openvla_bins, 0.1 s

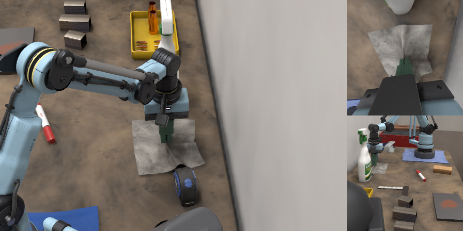R -18 46 1310, -1 73 69, 99 -6 8, 2. Camera 971, 1 -72 -69

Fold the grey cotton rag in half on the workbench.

114 120 118 128 128 128 15
